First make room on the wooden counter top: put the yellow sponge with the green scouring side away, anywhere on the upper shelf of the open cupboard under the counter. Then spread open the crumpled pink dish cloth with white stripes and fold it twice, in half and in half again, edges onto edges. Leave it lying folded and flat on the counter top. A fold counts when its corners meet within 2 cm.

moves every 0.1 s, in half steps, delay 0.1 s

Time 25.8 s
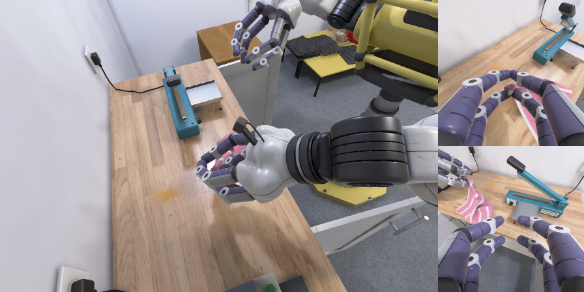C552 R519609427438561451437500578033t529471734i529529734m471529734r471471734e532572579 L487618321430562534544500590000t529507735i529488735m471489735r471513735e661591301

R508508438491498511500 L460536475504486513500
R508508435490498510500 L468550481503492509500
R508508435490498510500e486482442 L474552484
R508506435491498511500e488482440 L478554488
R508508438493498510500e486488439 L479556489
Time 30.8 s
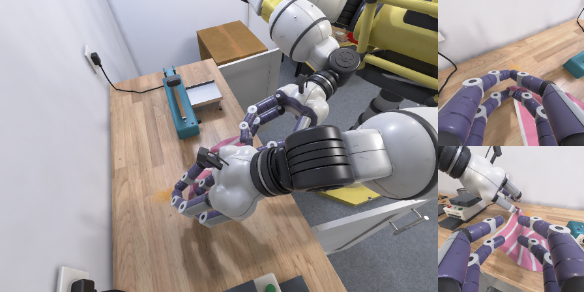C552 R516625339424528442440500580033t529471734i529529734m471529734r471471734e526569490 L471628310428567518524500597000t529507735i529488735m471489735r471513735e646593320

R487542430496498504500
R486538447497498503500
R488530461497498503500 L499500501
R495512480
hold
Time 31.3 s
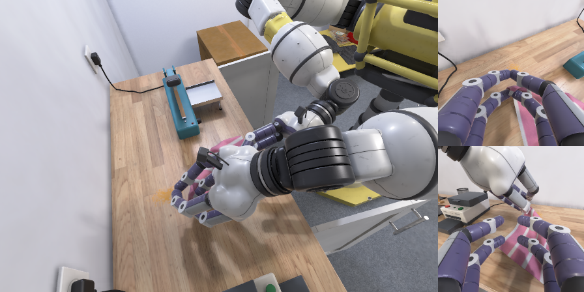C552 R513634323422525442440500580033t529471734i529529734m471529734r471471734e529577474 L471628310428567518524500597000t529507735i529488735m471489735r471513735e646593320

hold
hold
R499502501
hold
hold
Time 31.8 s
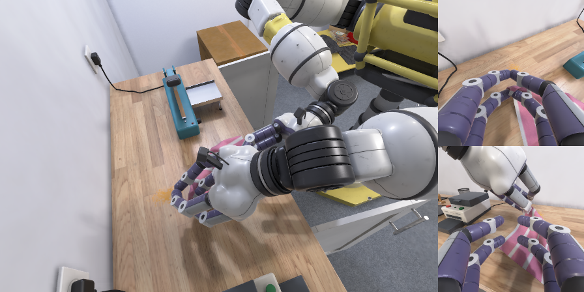C552 R513634323423524441439500580033t529471734i529529734m471529734r471471734e529578474 L471628310428567518523500597000t529507735i529488735m471489735r471513735e646593319

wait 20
R499510496
R495522491
R493530490
R495530491
R495528491
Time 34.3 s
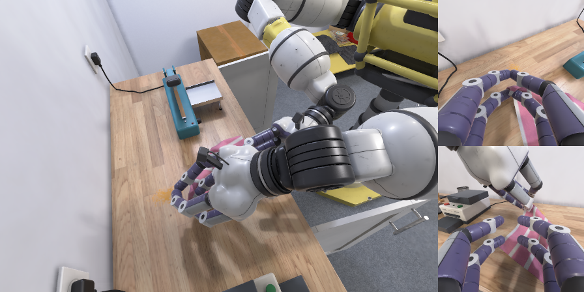C552 R512637322423524441440500580033t529471734i529529734m471529734r471471734e529580472 L471628310428567518523500597000t529507735i529488735m471489735r471513735e646593320

R495524491e500506494
R496516496e502502496
hold
hold
hold
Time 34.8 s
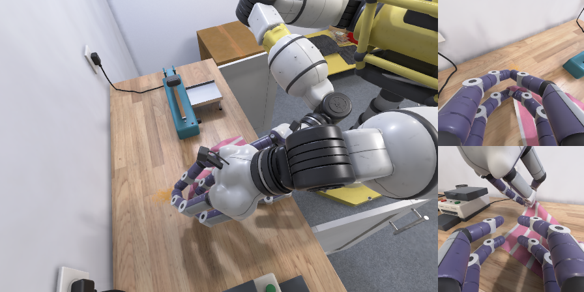C552 R511642320423524441440500580033t529471734i529529734m471529734r471471734e529582470 L471628310428567518524500597000t529507735i529488735m471489735r471513735e646593320

hold
R500504500t500505500i500495500m500495500r500504500
R500504503
R498504504t500505500i500495500m500495500r500505500
R497504506t500505500i500495500m500495500r500505500
Ri500495500m500495500r500505500
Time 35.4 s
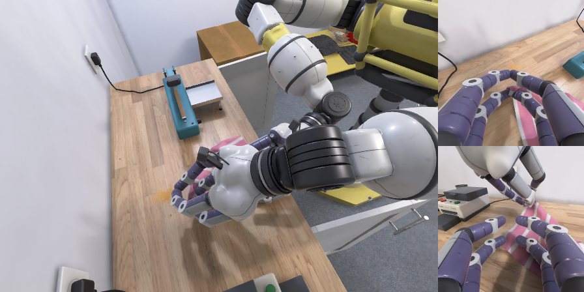C552 R511642321423524441439500580022t529477734i529524734m471524735r471474735e528582471 L471628310428567518524500597000t529507735i529488735m471489735r471513735e646593319

R497504503t500505500i500495500m500495500r500505500
R496504504t500504500i500495500m500495500r500506500
R497504506t500504500i500495500m500495500r500506500
R497504506t500504500i500495500m500495500r500506500
R496504504t500504500i500495500m500495500r500506499
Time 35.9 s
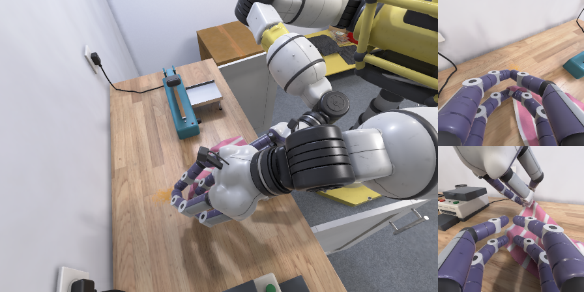C552 R510642322423524441439500580007t529484734i529516735m471517735r471481735e528582472 L471628310428567518524500597000t529507735i529488735m471489735r471513735e646593319

Rt500504500i500495500m500495500r500507499
R497504503t500504500i500495500m500495500r500506499
Rt500504500i500495500m500494500r500506500
Rt500505500i500494500m500494500r500506500
Rt500506500i500494499m500493499r500502499
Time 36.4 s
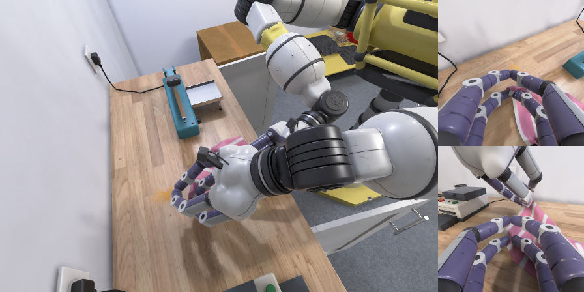C552 R510642322423524441439500580000t529489735i529511736m471512736r471486736e528582473 L471628310428567518524500597000t529507735i529488735m471489735r471513735e646593320

Rt500503499i500496498m500496498r500504498
Rt500510495i500485493m500484493r500516493
Rt500518491i500473487m500473487r500528488
Rt500526487i500461479m500461479r500540480
Rt500530484i500456475m500455474r500545475
Ri500456475r500545475
hold
Rr500545475
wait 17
R500486514501498499500 L513488499500502500500
R499466528503498497500 L527472497501504501500
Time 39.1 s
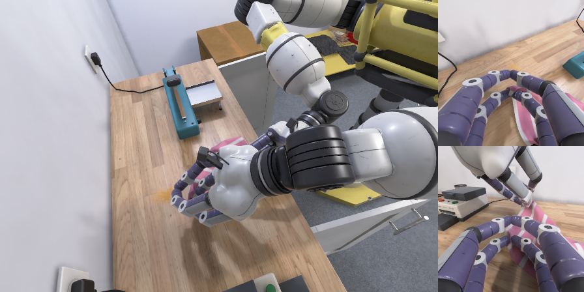C552 R510642322423524441439500580000t529491735i529510735m471511736r471487735e528582473 L471628310428567518524500597000t529507735i529488735m471489735r471513735e646593320

R500444541504498496500 L538456494501506504500
R503436544504498496500e494454558 L544450494501508504500
R500434547503498494500e497450564 L547454494503510503500e548476449
R500434547503498494500 L550452497503510503500
R504432548506498495500 L554448499504510504500
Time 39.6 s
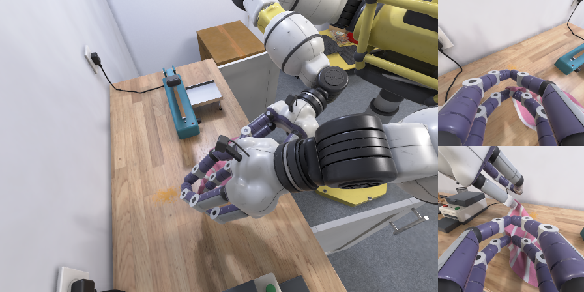C552 R510629332425528440438500578000t529491735i529510735m471511736r471487735e526573486 L480618310426564521528501596000t529507735i529488735m471489735r471513735e657588306

R510430548506498495500 L561448500504508504500
R517432547503498494500 L568448502504506504500
R521436546503498494500e510458551 L572446506504506504500
R527442543504500496500 L577450512504504504500
R533444538504500496500 L580452515506502503500
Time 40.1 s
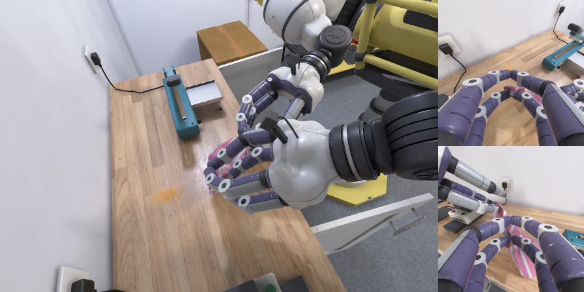C552 R513612345428533439435500576000t529491735i529510735m471511736r471487735e526563502 L497604311424560524531502595000t529507735i529488735m471489735r471513735e676582291

R537448536 L583454518504500504500
R539448535503500497500 L584452520504498504500
R541452532504500496500e518462525 L584454520503498503500e583468469
R540452534504500496500e519460526 L584454520504500502500e581470473
R541450535503500497500 L586454521503500503500
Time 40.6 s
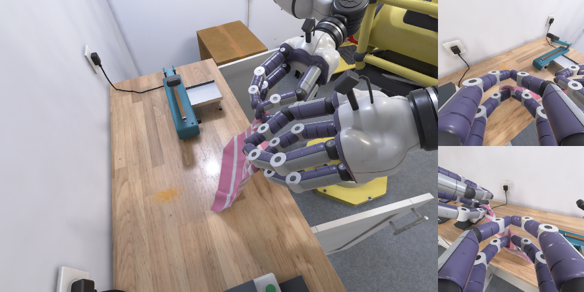C552 R523599354430536438434500575000t529491735i529510735m471511736r471487735e529555511 L518592315419555522528502596000t529507735i529488735m471489735r471513735e699574279

R540454534504500496500 L583456518503498503500
R539456532504500496500 L581458519504498504500
R541450535504500496500 L584454520506498503500
R541452535e520468525 L583454521503498503500e574480491
R536456532503500497500e522468523 L576456519503498503500e569478495
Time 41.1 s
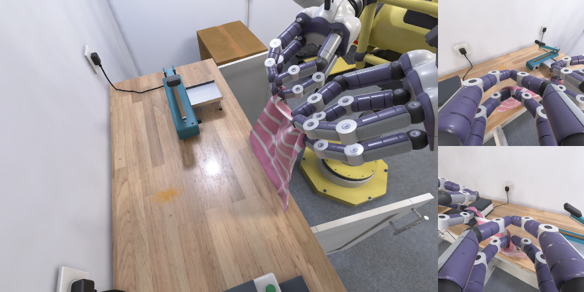C552 R534586364432540438433500574000t529491735i529510735m471511736r471487735e533547518 L540579321415549520523501597000t529507735i529488735m471489735r471512735e722568274

R529464525503500497500 L562468516
R522472518503500497500 L544478508501500499500
R511488509 L523490504
L504496502501502499500
hold
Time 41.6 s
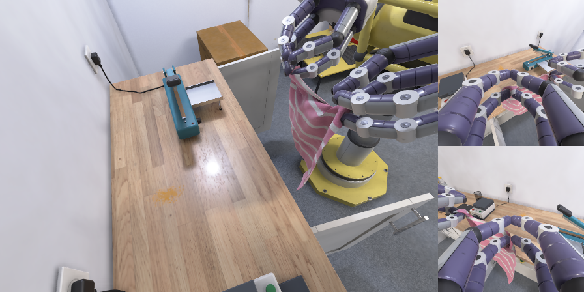C552 R541578370433542439432500574000t529491735i529510735m471511736r471487736e536542523 L555571324413547518521500598000t529507735i529488735m471489735r471513735e735564273

hold
hold
hold
hold
R496522501 L497522497
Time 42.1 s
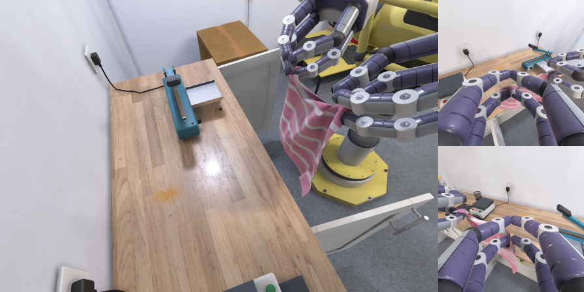C552 R541578370433542439433500574000t529491735i529510735m471511736r471487736e536542523 L554571324414547519522500598000t529507735i529488735m471489735r471512735e735564273

R492546500 L493546496
R487566498 L489566491
R483570497e482526495 L486568491e500522492
R477562496e483524497 L482562490e493518493
R468556495e482526498 L469556488e479516495
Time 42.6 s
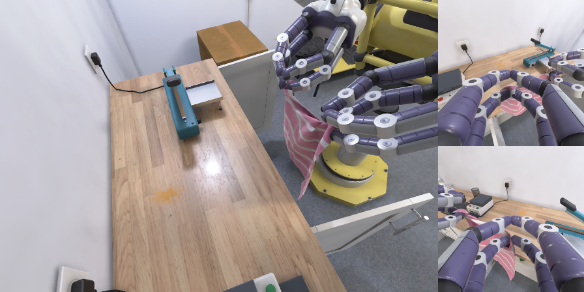C552 R538590369433542439433500574000t529491735i529510735m471511736r471487736e533547521 L552583323414547519522500598000t529507735i529488735m471489735r471513735e734569271

R449540487503500497500 L448540480499498499500
R438520481503502497500 L437520477
R431502480 L431502477500498500500
R430500478501502499500e490518504 L429500474500496500500
R430500478e493514504 L427502475
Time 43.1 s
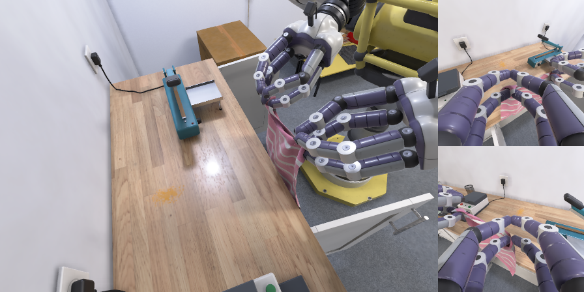C552 R525598365432543440434500575000t529491735i529510735m471511736r471487736e529553521 L539592318414548519521499598000t529507735i529488735m471489735r471513735e723572271

R430498478500502500500e493514501 L427500475499494501500
R431498480e492516500 L429500474499494501500
R433500478500502500500e490516498 L429498474
R431500480e490516495 L427500475499494501500
R433504478499502499500e490518495 L429506474
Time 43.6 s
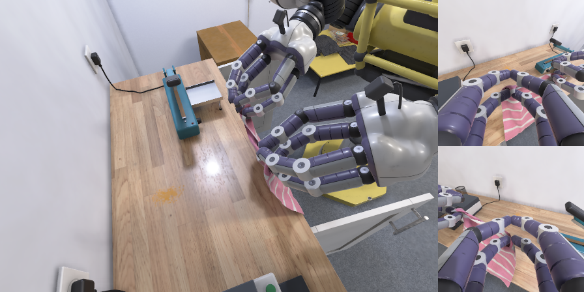C552 R507599359432545443436499576000t529491735i529510735m471511736r471487736e527557519 L520592312415549518520499598000t529507735i529488735m471489735r471513735e705575276

R434510480e490520493 L430512475497494503500
R437516480500502500500 L433520475
R440528483 L436530478498494504500
R447532484499502501500 L443538480500492503500
R452538487499502501500 L448544483
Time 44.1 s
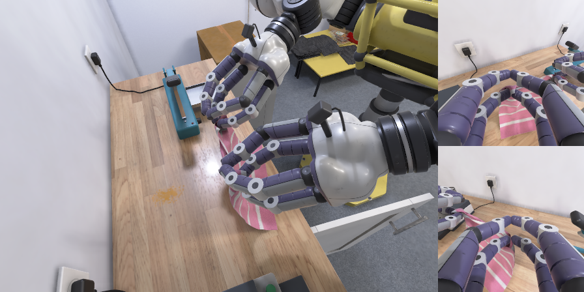C552 R490603353431547445437500578000t529491735i529510735m471511736r471487736e525561516 L502597305415549516518499598000t529507735i529488735m471489735r471513735e689579283

R455542487500502500500 L454548483497494503500
R458544487500502500500e492520486 L454552483
R458546487500504500500 L452550484498494504500
R458544487 L452552484
R456546489500502500500 L455552485499496501500
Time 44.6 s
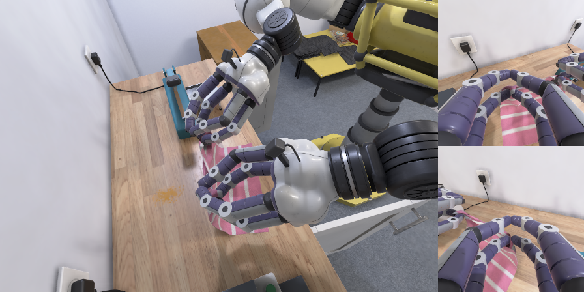C552 R478614350430548447439500580000t529491735i529510735m471511736r471487735e522568511 L488610301414549513515499599000t529507735i529488735m471489735r471513735e677587288

R456544489500502500500 L454552483499496501500
R458544487501502499500 L454550486499494501500e462524527
R458544487501502499500 L455552485e461522529
R456546489500504500500 L452552484499494501500
R458546487500504500500 L454552483
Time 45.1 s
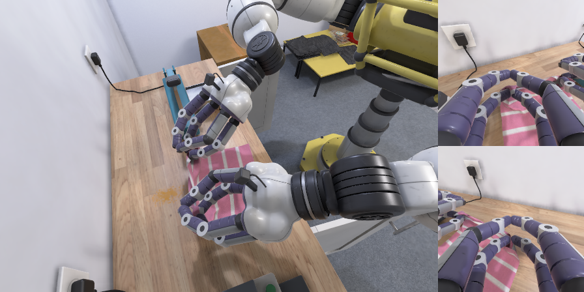C552 R466626346430549449441500581000t529491735i529510735m471511736r471487735e520575506 L476624297414549512513499599000t529507735i529488735m471489735r471512735e666597295

R459544489e496520481 L455552485499494501500
R462538492500502500500 L459546486
R472528493 L468534489
R486516497 L482516492
R494504500500500500500
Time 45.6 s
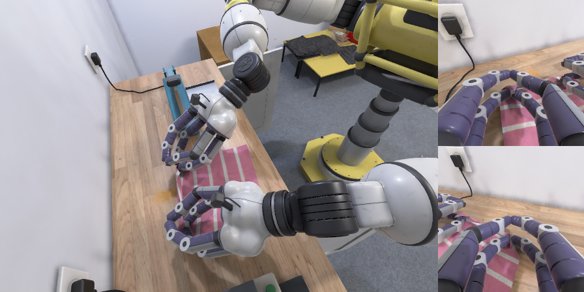C552 R457637343429550451443500582000t529491735i529510735m471511736r471487735e519580501 L465637294413549511511499599000t529507735i529488735m471489735r471512735e654606305

hold
hold
hold
R499502499
hold
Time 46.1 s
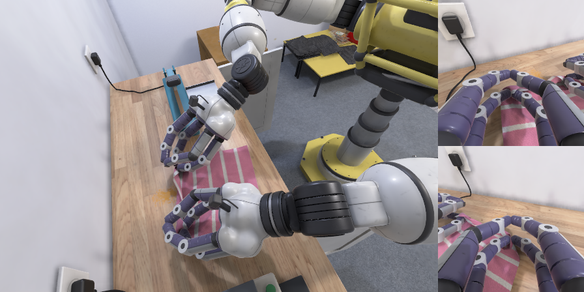C552 R456638343429550451443500582000t529491735i529510735m471511736r471487735e519581501 L465638293413549509510500599000t529507735i529488735m471489735r471512735e654606305

R499500499
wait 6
Rt500525486i500462478m500460477r500540478 Lt500475486i500538479m500537479r500462479
Rt500507493i500484489m500482489r500519489 Lt500493493i500517489m500516490r500483490
Rt500487498i500510497m500509497r500493497 Lt500515499i500492498m500491498r500508498
Rt500481500i500520500m500518499r500484499 Lt500517500i500482500m500482500r500517500
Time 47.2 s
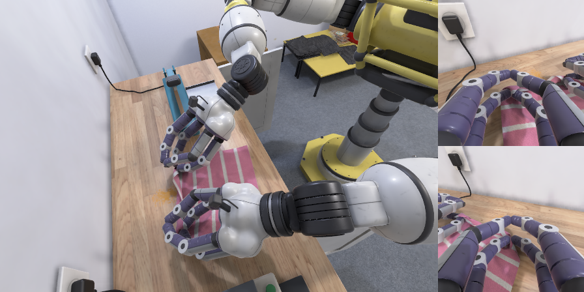C552 R456638343429550451443500582000t529490734i529509735m471511736r471487735e519581501 L465638293413549509510500600000t529508734i529489735m471489735r471513735e654606305

Rm500521501r500481501 Lt500519502m500480501r500519501
Rt500491502m500514502r500487502 Lm500487502r500513502
Rm500504501r500496501 Lm500496500r500503500
Rm500499500r500501500 Lt500501500
Lm500501500r500499500
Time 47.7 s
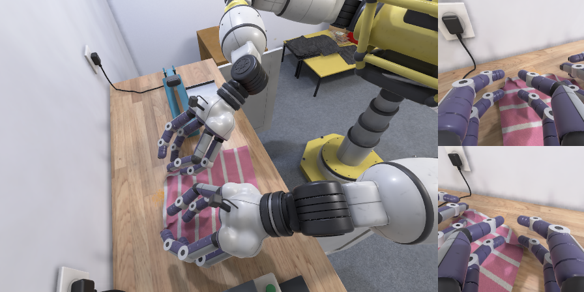C552 R456638343429550451443500582032t529471735i529529734m471531735r471469735e519581501 L465638293413549509510500600033t529529735i529471735m471470734r471531735e654606305

Rr500501500
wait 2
R500490500 L499490499
R500472503 L500472497
R500454506 L502454496
R500446506 L504446496
